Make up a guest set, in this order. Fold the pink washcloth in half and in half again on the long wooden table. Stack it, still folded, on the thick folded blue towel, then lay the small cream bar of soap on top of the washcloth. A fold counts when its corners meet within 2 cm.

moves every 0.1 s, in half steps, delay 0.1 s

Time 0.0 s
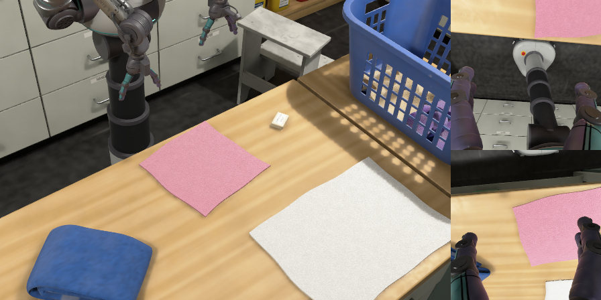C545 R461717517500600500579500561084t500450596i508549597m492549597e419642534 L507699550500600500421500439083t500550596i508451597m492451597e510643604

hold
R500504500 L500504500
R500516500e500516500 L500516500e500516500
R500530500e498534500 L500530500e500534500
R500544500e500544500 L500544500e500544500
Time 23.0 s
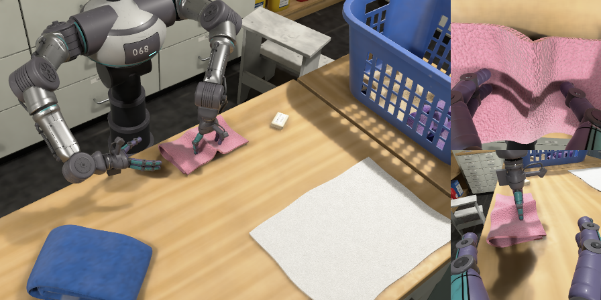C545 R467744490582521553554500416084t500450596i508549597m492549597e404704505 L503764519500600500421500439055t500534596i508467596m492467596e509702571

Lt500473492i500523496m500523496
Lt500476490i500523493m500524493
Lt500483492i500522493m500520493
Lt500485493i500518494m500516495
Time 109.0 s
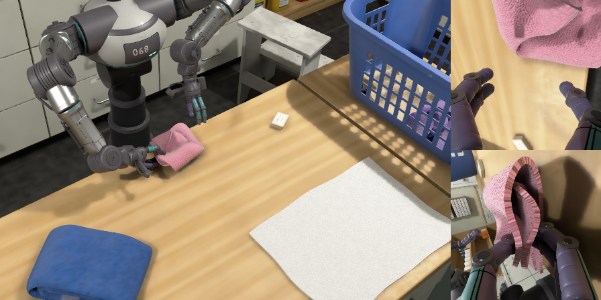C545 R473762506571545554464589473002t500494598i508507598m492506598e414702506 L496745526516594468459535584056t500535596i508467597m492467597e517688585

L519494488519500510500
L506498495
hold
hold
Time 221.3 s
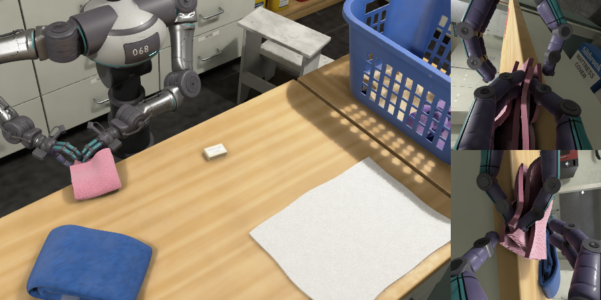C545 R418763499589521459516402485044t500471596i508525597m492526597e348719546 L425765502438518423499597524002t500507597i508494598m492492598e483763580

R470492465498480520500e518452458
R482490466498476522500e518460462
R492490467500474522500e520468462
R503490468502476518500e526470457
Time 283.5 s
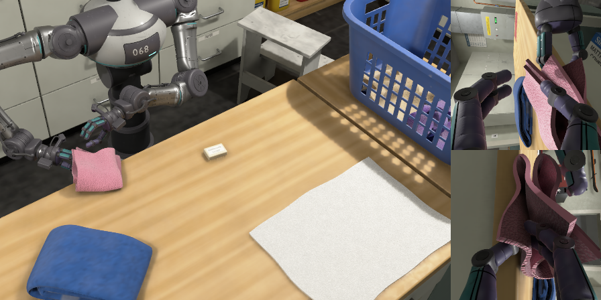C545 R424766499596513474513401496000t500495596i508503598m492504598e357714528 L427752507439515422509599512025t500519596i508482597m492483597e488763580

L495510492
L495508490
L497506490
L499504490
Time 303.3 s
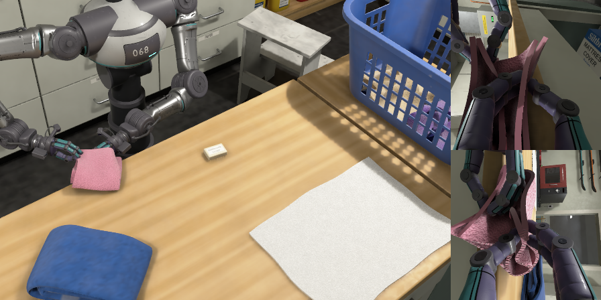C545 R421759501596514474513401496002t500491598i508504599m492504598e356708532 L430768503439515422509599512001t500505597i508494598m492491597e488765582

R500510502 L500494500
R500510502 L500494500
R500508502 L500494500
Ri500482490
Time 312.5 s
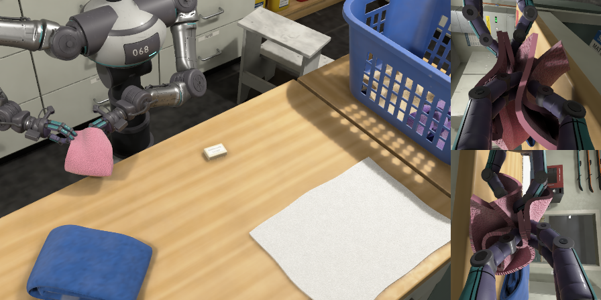C545 R419743502596514474513401496002t500492598i508504599m492505598e357693540 L429747504439515422509599512002t500507594i508494595m492493596e488761578

R509452493 L509450493
R515452488 L513450489
R522454483 L521452486
R530460481 L528458481e530460479
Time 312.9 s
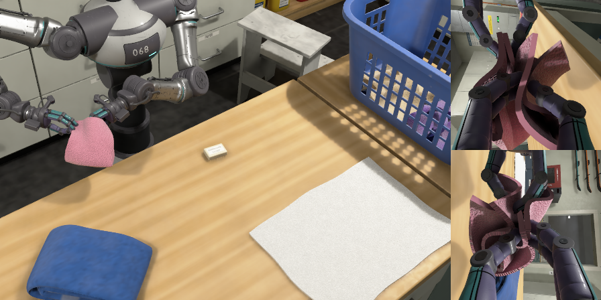C545 R423732499596514474513401496002t500492598i508504599m492505598e358688543 L433736501439515422509599512002t500507594i508494595m492493596e490755574

R536468476 L536464476
R541482471 L541478471
R545494469 L545492469
R545500471 L547500469
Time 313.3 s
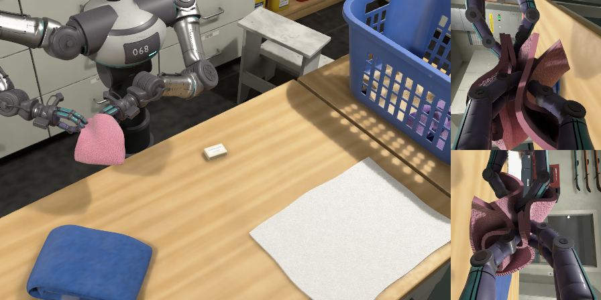C545 R431728494596514474513401496002t500492598i508505599m492505598e359690538 L441732496439515422509599512002t500507594i508494595m492493596e497748571

R543502471 L545502469
R541506471 L543504471e518482496
R537506474 L539506474e512486497
R525504485e500530480 L524504483
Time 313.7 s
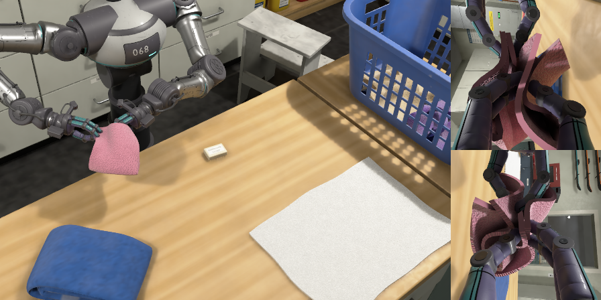C545 R440729488596514474513401496002t500492598i508505599m492505598e360698530 L450733490439515422509599512002t500507594i508494595m492493596e501744570

Re499516492 L510500495
R500500500
hold
L500500500
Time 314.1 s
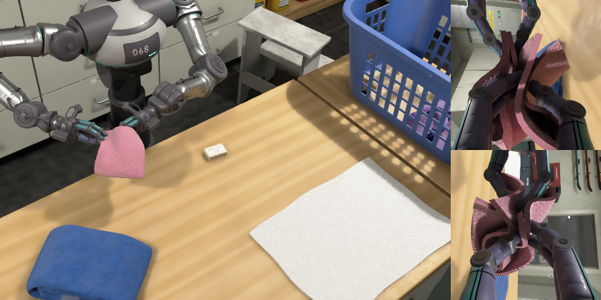C545 R441730487596514474513401496002t500492598i508505599m492505598e360700529 L451733489439515422509599512002t500507594i508494595m492493596e501743570

hold
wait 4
R498524502e494524497 L498524502
R496546504e491544493 L496548502
R493552507e491544495 L492554505
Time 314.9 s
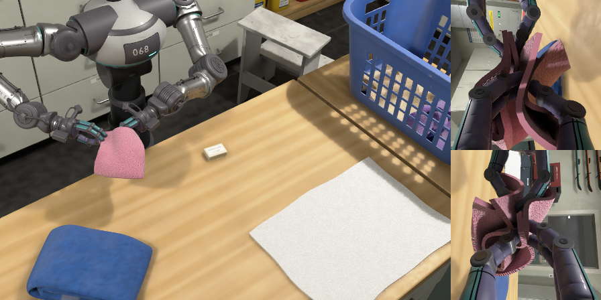C545 R441733487596514474513401496002t500492598i508505599m492505598e359705528 L451737489439515422509599512002t500507594i508494595m492493596e501745571

R491546507 L491548507
R487540509 L487540509
R483534512 L483536512
R479530514 L477530515
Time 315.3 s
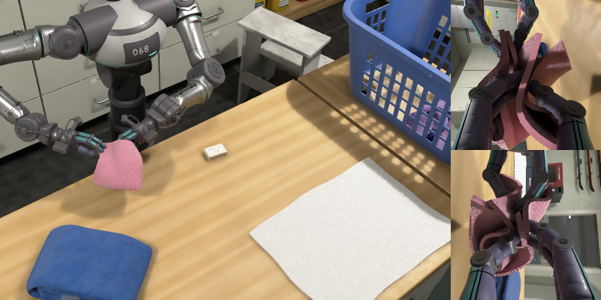C545 R438742489596514474513401496002t500492598i508504599m492505598e358709528 L449746491439515422509599512002t500507594i508494595m492493596e499750573

R478526517 L478526517
R480524516 L478524517
R480522516 L479524514
R479522514 L479522514
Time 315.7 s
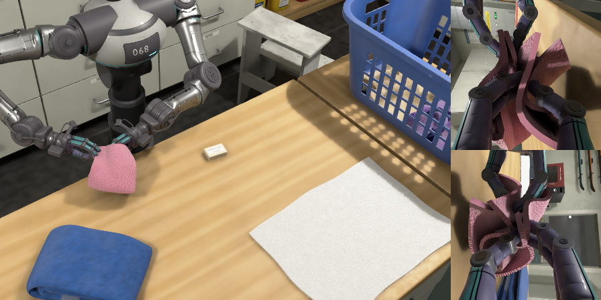C545 R433749493596514474513401496002t500492598i508504599m492505598e357708529 L443753494439515422509599512002t500507594i508494595m492493596e497755576

R479520514 L478520517
R479518514 L477518515
R479516514 L479516514
R481518514 L479516514
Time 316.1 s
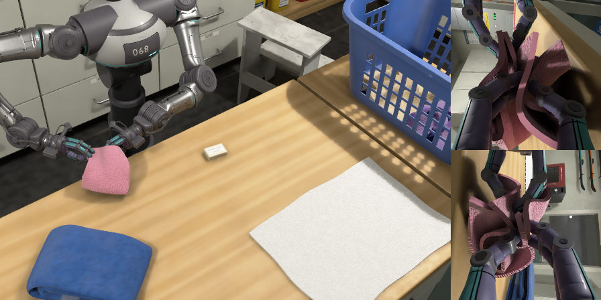C545 R429752495596514474513401496002t500492598i508504599m492505598e357707530 L439757497439515422509599512002t500507594i508494595m492493596e493759578

R481518514 L479518514
R481516514 L481518514
R481516512 L483518512
R483518512 L483518512
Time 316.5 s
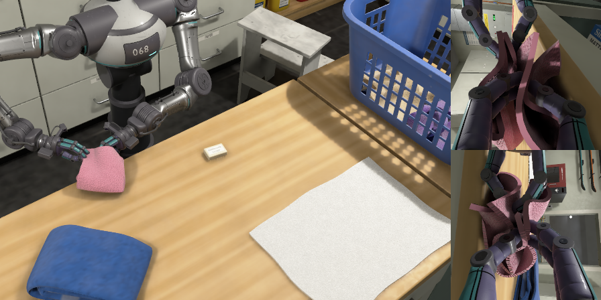C545 R425756498596514474513401496002t500492598i508504599m492505598e356707531 L435761500439515422509599512002t500507594i508494595m492493596e490762581

R485518512 L483518512
R487516511 L485516510
R487514509 L487516509
R487514509 L489516509
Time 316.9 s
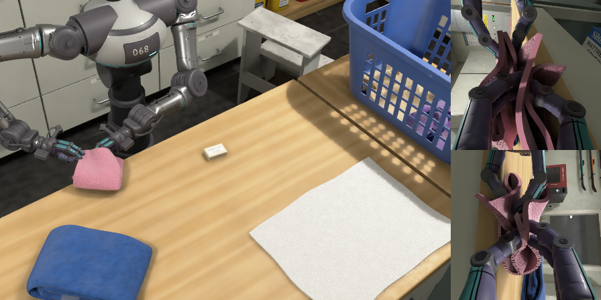C545 R421760501596514474513401496002t500492598i508504599m492505598e356708530 L432765502439515422509599512002t500507594i508494595m492493596e487765583

R489514507 L489516507
R492508505 L492510505
R498502502
hold
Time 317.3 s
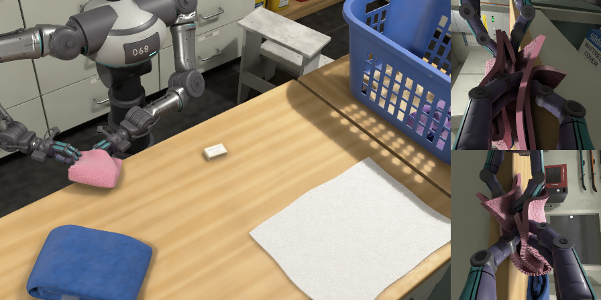C545 R420762502596514474513401496002t500492598i508504599m492505598e356708530 L430767503439515422509599512002t500507594i508494595m492493596e486766584

hold
R500484496
R499470492
R501468490
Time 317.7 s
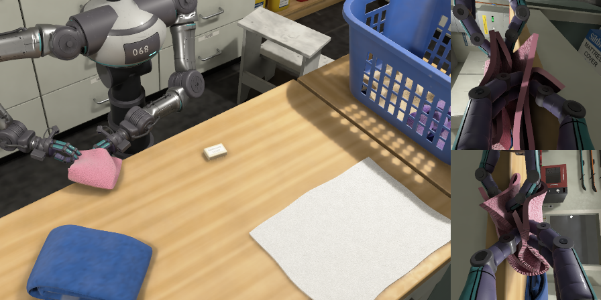C545 R420759501596514474513401496002t500492598i508504599m492505598e356706531 L430767503439515422509599512002t500507594i508494595m492493596e486766584

R501472488
R500472486
R500472486
R500474484
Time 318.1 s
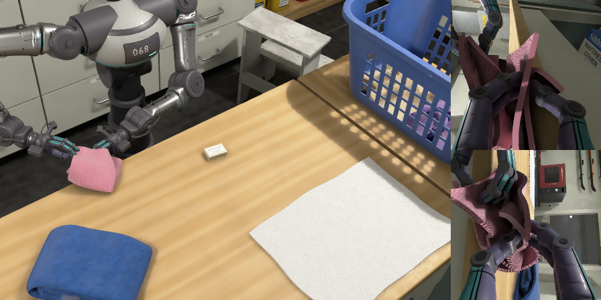C545 R420753498596514474513401496002t500492598i508504599m492505598e356703533 L430767503439515422509599512002t500507594i508494595m492493596e486766584

R502476482
R502476478
R501476474
R503476472e506492495
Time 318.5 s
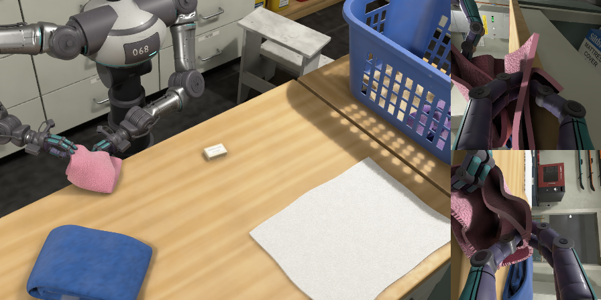C545 R420748493596514474513401496002t500492598i508504599m492505598e356701534 L430767503439515422509599512002t500507594i508494595m492493596e486766584

R505480471e505496493
R505482471e507496491
R505484469e505502491
R505488469
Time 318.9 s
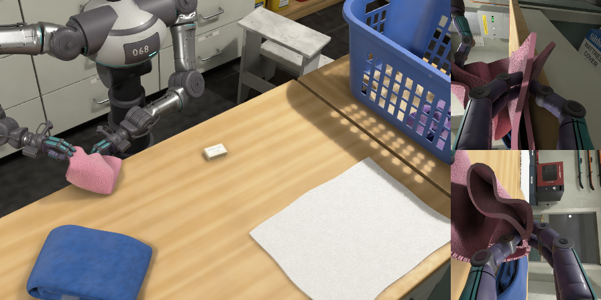C545 R421744486596514474513401496002t500492598i508504599m492505598e358700532 L430767503439515422509599512002t500507594i508494595m492493596e486766584

R505490471
R504494481
hold
hold
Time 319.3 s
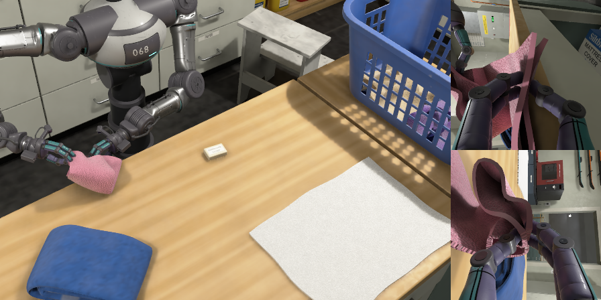C545 R422743483596514474513401496002t500492598i508505599m492505598e358702530 L430767503439515422509599512002t500507594i508494595m492493596e486766584

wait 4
R498500504514500497500
R499500506529500493500
R499502506535500490500
R498502504535500490500
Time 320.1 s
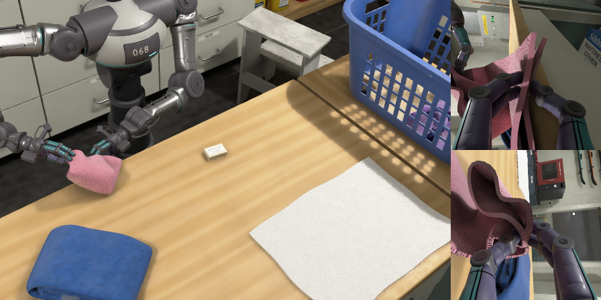C545 R422743484596514477509402480002t500492598i508504599m492505598e359701530 L430767503439515422509599512002t500507594i508494595m492493596e486766584

R499502506537500490500
R499502508537500490500
R499502508535500490500
R497502506535500490500
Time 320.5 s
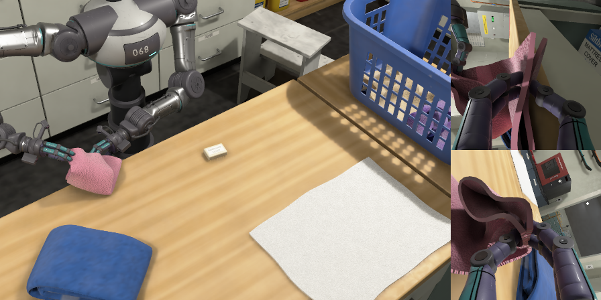C545 R421744485597513480503410457002t500492598i508504599m492505598e359701529 L430767503439515422509599512002t500507594i508494595m492493596e486766584

R499502508535500490500
R499504508535500490500
R499504510535500490500
R499504510535500490500
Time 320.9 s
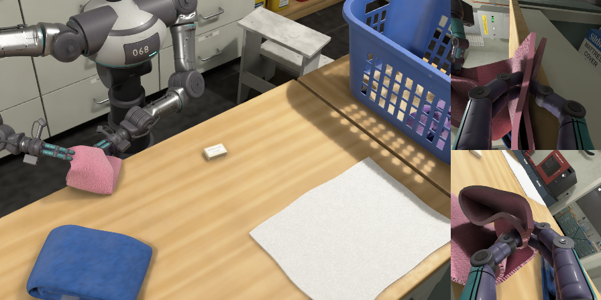C545 R421745487598510483496426433002t500492598i508504599m492505598e360701528 L430767503439515422509599512002t500507594i508494595m492493596e486766584

R501506510535500490500
R501506510533500490500
R501504506521500494500
hold
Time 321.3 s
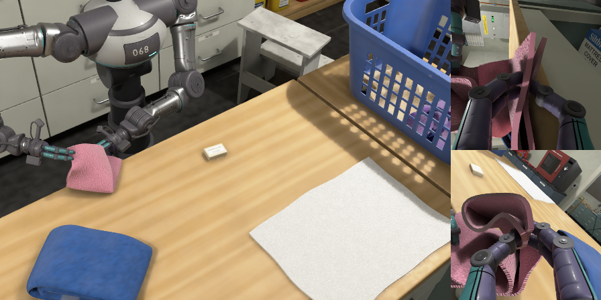C545 R421746489599508485492442419002t500492598i508504599m492505598e360701528 L430767503439515422509599512002t500507594i508494595m492493596e486766584

hold
hold
hold
R500506514498500500500
R499512526496500500500
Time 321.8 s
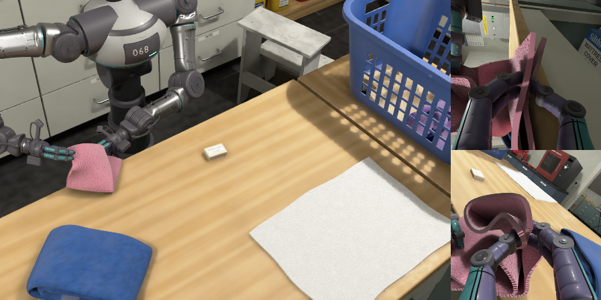C545 R421747491599508485492442419002t500492598i508504599m492505598e360701528 L430767503439515422509599512002t500507594i508494595m492493596e486766584

R499516528494500503500
R499516526494500503500
R499516524492500503500
R500516520488500503500
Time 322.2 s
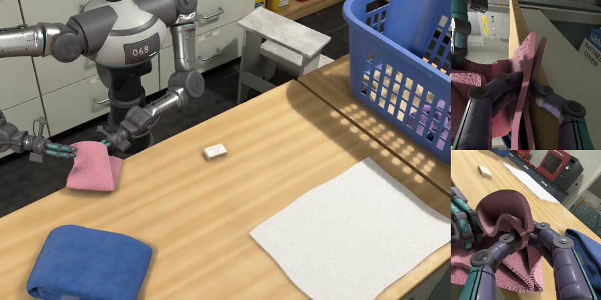C545 R421750495598509484493439421002t500492598i508504599m492505598e360701529 L430767503439515422509599512002t500507594i508494595m492493596e486766584

R500516518486500503500
R500518516484500504500
R500518514483500506500
R499516512483500506500
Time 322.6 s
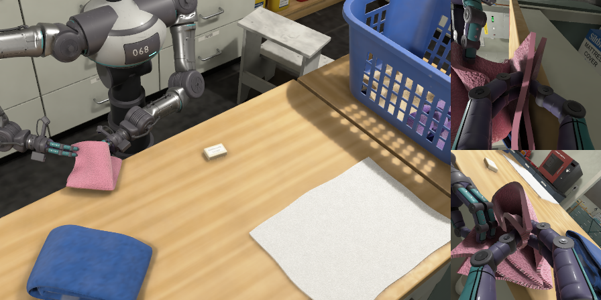C545 R421754499598510483495430429002t500492598i508504599m492505598e359703529 L430767503439515422509599512002t500507594i508494595m492493596e486766584

R499510508
R500502504496498500500
hold
R500500500500500500500
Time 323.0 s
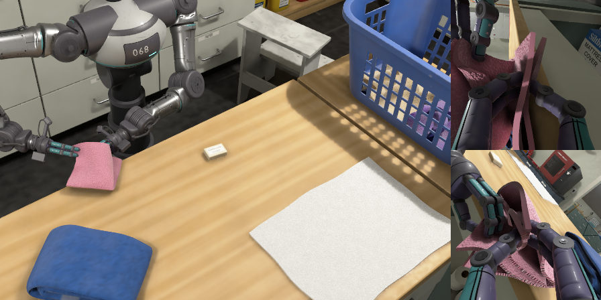C545 R421755500598510483496426432002t500492598i508504599m492505598e359703529 L430767503439515422509599512002t500507594i508494595m492493596e486766584

Lt500488494i500510496
Lt500495497i500503498m500503498
Lt500508501i500491501m500491501
Lt500518501i500482501m500483501
Lt500519502i500482501m500483501
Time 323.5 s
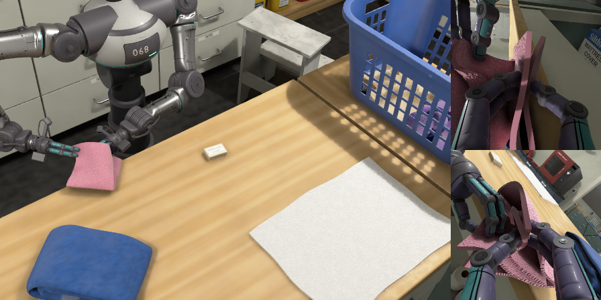C545 R421755500598510483496427432002t500492598i508504599m492505598e359704529 L430767503439515422509599512016t500514595i508487597m492486596e486766584

Lt500513500i500488500m500489500
Lt500505500m500495500
hold
hold
hold
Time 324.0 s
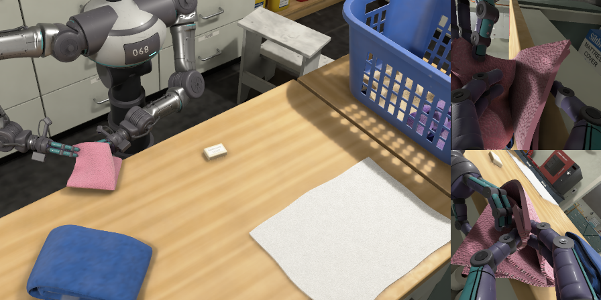C545 R421755500598510483496427432002t500492598i508504599m492505598e359704529 L430767503439515422509599512040t500526596i508475597m492475597e486766584

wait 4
L500502500
hold
L500502500
hold
L500502500
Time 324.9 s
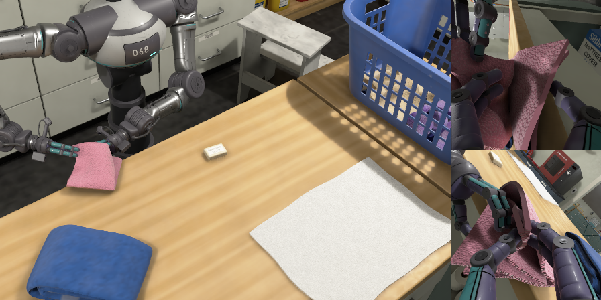C545 R421755500598510483496427432002t500492598i508504599m492505598e359704529 L430767503439515422509599512040t500526596i508475597m492475597e486766584

hold
L500502500
hold
L500502502
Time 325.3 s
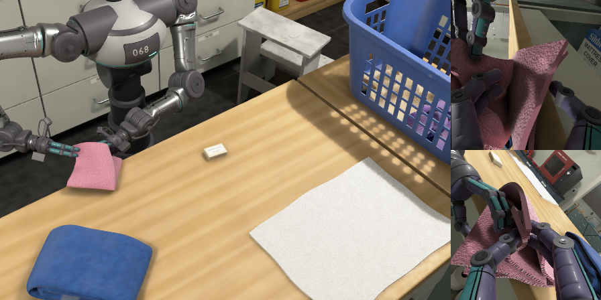C545 R421755500598510483496427432002t500492598i508504599m492505598e359704529 L430768503439515422509599512040t500526596i508475597m492475597e486766583

hold
L500502500
hold
hold
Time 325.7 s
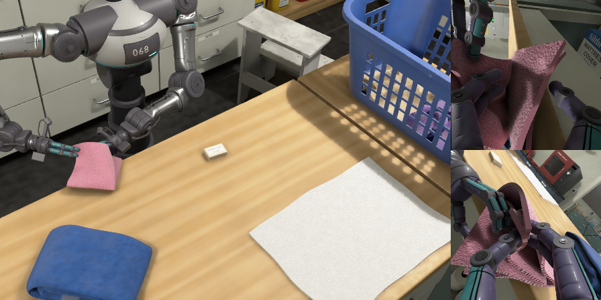C545 R421755500598510483496427432002t500492598i508504599m492505598e359704529 L430768503439515422509599512040t500526596i508475597m492475597e486766584

hold
L507502509
L512504517
L512504521
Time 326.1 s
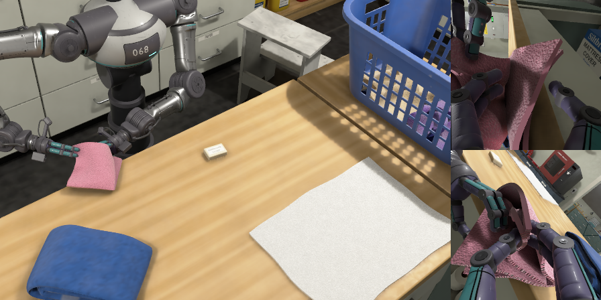C545 R421755500598510483496427432002t500492598i508504599m492505598e359704529 L431769505439515422509599512040t500526596i508475597m492475597e487767585

L510502519
L510500519
L512498519
L512498521
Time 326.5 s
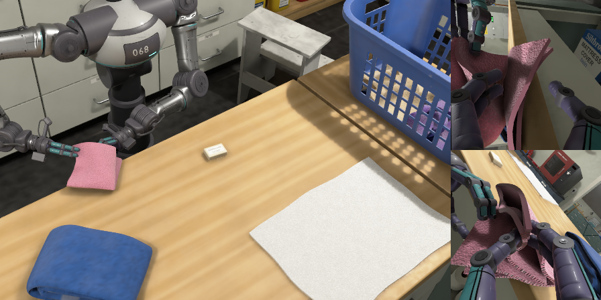C545 R421755500598510483496427432002t500492598i508504599m492505598e359704529 L434769509439515422510599512040t500526596i508475597m492475597e489769589

R500500500498500500500 L512500521
R499506506488500503500 L507500513
R499514510477500507500
R499518510471500509500e502506496
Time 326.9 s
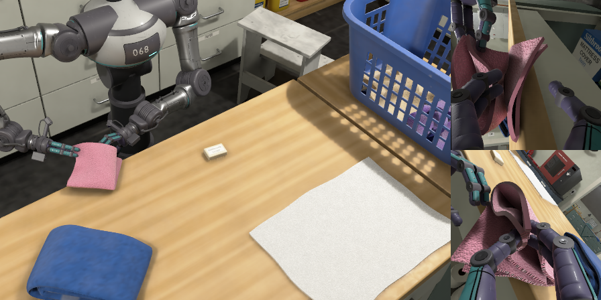C545 R420756501598511482498421439002t500492598i508504599m492505598e358704529 L435769512439515422509599512040t500526596i508475597m492475597e491770592

R499518508471500509500
R499516506473500507500
R499514506475500507500
R498514504475500507500
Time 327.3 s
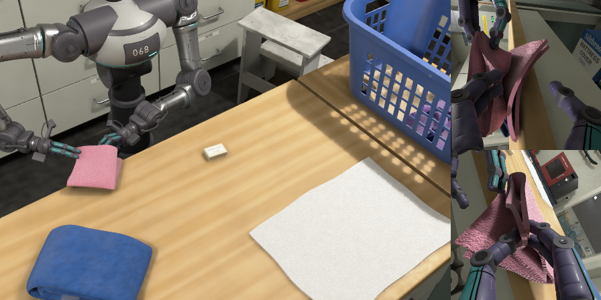C545 R420760502597513480502410456002t500492598i508504599m492505598e358706528 L435769512439515422509599512040t500526596i508475597m492475597e491770592

R500512504477500507500
R500508502484500504500
R500502500494500503500
hold
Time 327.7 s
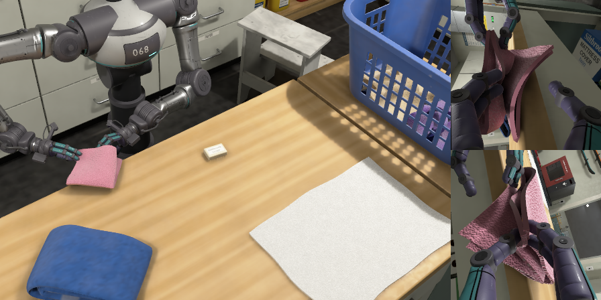C545 R420762502597513478505406467002t500492598i508504599m492505598e358707528 L435769512439515422509599512040t500526596i508475597m492475597e491770592

hold
hold
hold
L505500510t500502500i500498500m500498500
L508500517t500506500i500495500m500494500
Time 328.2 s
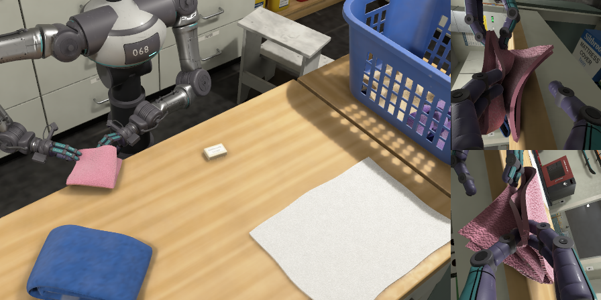C545 R420762502597513478506406467002t500492598i508504599m492505598e358707528 L436769513439515422509599512042t500527596i508474597m492474597e491771592

L508498517t500509500i500491500m500491500
L503494512t500510500i500489500m500489500
L503494506t500511500i500488500m500489500
L500494502t500509500i500491500m500491500
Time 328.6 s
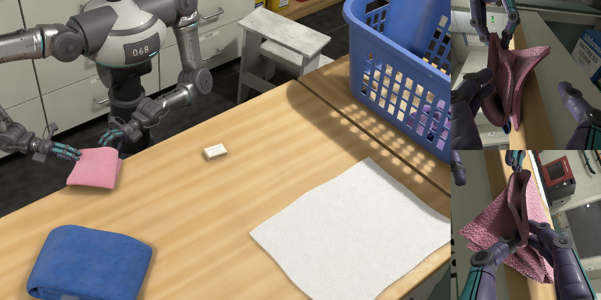C545 R420762502597513478506406467002t500492598i508504599m492505598e358707528 L437768515439515422509599512063t500538596i508463597m492463597e492772595

L500494500
L500492498
L500492498
L500492500
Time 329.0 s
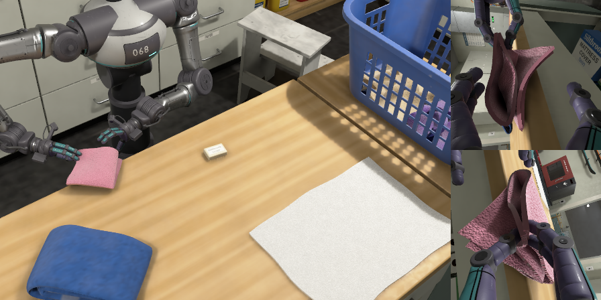C545 R420762502597513478506406467002t500492598i508504599m492505598e358707528 L436767515439515422509599512074t500543596i508458597m492458597e492771594

L500494500
L500494496
L493494487
L487496477
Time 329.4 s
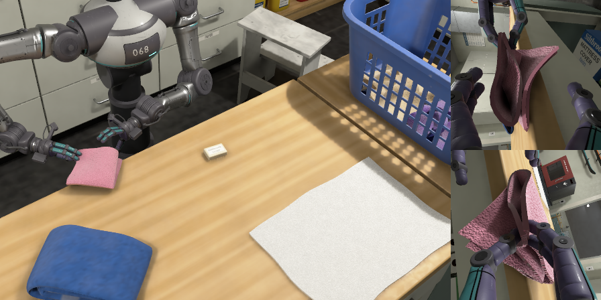C545 R420762502597513478506406467002t500492598i508504599m492505598e358707528 L435766513439515422509599512074t500543596i508458597m492458597e491771593

L485498473
L485498475
L488498479
L490498481
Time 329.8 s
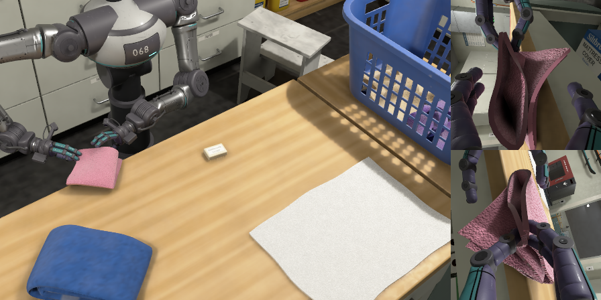C545 R420762502597513478506406467002t500492598i508504599m492505598e358707528 L433766508439515422509599512074t500543596i508458597m492458597e489769588

L490498481
L490496483
L493490487
L495486489
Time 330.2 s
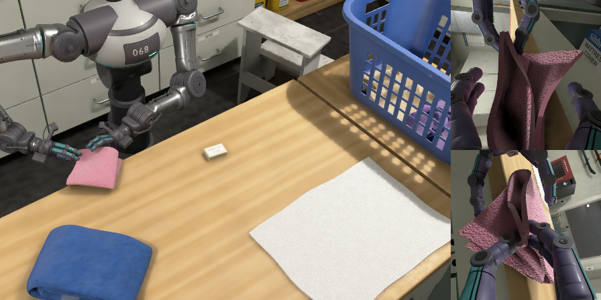C545 R420762502597513478506406467002t500492598i508504599m492505598e358707528 L431765505439515422509599512074t500543596i508458597m492458597e487767585

L497484492
L500482496
L502482500
L500482500e492500499
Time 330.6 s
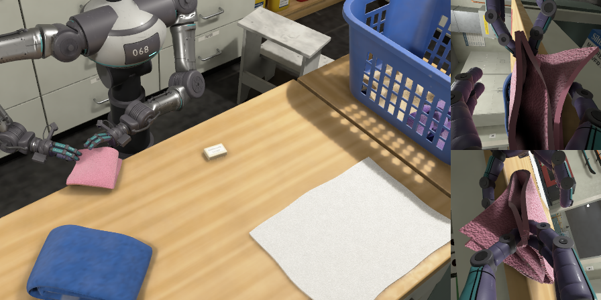C545 R420762502597513478506406467002t500492598i508504599m492505598e358707528 L431761504439515422509599512074t500543596i508458597m492458597e486766583

L500482498
R500500502 L498484498
R502502504496500500500 L500490500
R502504504492500501500
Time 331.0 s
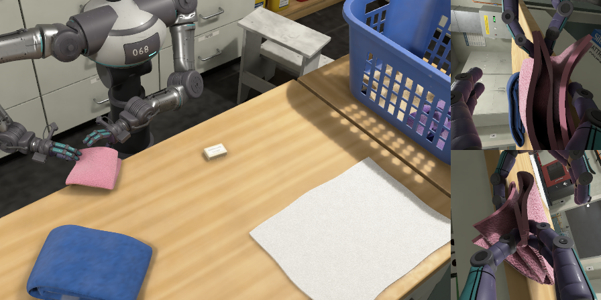C545 R420762503597513478506405469002t500492598i508504599m492505598e358707528 L431758503439515422509599512074t500544596i508458597m492458597e485765583

R502506504490500503500
R502506504492500503500 L500500500
hold
R500500502498500500500
